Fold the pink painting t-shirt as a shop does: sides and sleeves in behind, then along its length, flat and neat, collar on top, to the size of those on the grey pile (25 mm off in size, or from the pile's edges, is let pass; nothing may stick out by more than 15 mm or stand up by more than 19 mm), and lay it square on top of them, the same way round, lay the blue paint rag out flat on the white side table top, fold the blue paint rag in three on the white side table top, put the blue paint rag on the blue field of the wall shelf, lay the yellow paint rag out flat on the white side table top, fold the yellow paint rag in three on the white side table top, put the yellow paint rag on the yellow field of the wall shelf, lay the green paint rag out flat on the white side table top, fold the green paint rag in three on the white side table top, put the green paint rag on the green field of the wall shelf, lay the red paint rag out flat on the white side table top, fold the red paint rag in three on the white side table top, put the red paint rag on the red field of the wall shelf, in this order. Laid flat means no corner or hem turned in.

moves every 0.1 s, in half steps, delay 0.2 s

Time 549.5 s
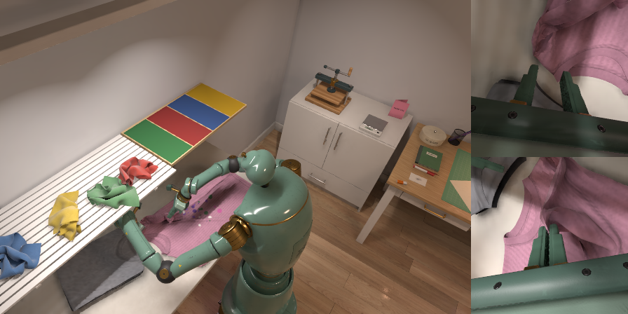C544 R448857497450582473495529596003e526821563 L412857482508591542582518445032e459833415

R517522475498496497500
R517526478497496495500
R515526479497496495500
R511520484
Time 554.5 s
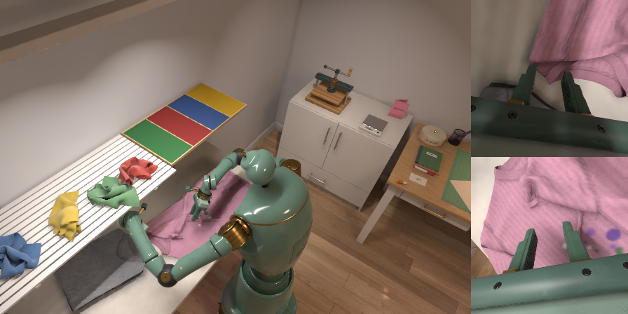C544 R479857504463587467468522592037e536821583 L420859482507592540580519443036e461834410

R551502563519474500500 L538506493497504502505
R552502564521474499500 L539506495497504502500
R552502564520474497505 L541504493498506504500
R548502562518472498500 L539504495497506502500
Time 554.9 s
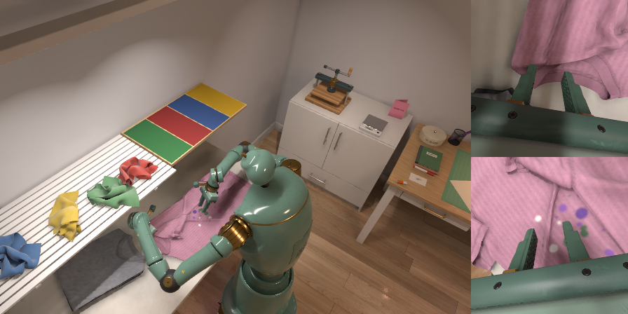C544 R490858518469591473450509586037e545818594 L428860480506593537577519440041e464834404

R547502556513470499497e545498538 L536502494494506501500
R545502554512470497500 L537502496492508503500
R544502555512470497500 L536500497492508503500
R545502554512470497500 L535498495492508503503
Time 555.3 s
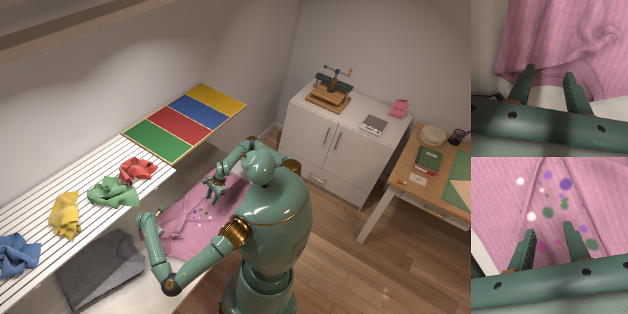C544 R499858529474594476435501576039e552816601 L435861479506594534575519436041e466833401

R546504551512470497500 L535500495492506503500
R547504553512470497500 L536500497492506503500
R548502555512470497505 L534498498494508501497
R548502558512470497500 L534498498494508501500e502498499
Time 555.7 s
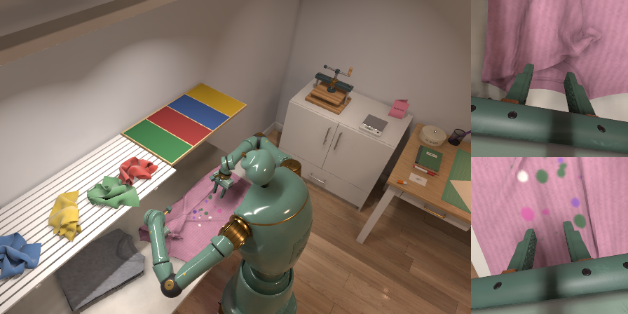C544 R509859541480596479419496559039e563815608 L443861479505596528571517431044e466831399

R544504555512470497503e556502517 L535498495493508504500
R543506553512470497500 L535498495493506504500
R543506553511472495500 L533500496492506503500
R542504556512470497500 L532500499492508503500
